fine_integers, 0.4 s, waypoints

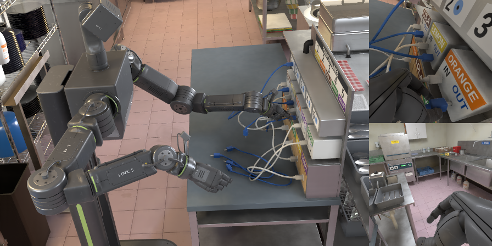R 446 -364 361, 45 54 -71, 77 -64 0, 15, tips 12 20 105, 13 59 106, 5 36 62, -8 33 55, -18 32 50. L 731 177 193, 81 -21 -55, -3 -95 32, 4, tips 14 -28 104, 13 -51 106, 6 -38 52, -9 -36 47, -18 -36 42. Base. Camera 439 -1301 1178, -8 83 -55, 100 3 -9
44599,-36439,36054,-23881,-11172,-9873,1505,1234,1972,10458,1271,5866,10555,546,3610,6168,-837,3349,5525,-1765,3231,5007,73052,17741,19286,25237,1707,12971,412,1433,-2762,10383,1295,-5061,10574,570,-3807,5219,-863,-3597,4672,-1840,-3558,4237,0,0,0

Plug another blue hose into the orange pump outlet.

44650,-36468,36018,-23888,-11178,-9863,1490,1249,2022,10477,1267,5824,10549,543,3637,6228,-842,3347,5527,-1746,3234,5018,73246,17649,19523,25615,1574,12225,0,1686,-5407,9196,1905,-2205,9137,568,-3812,5217,-900,-3542,4660,-1806,-3558,4230,1,-25,-1
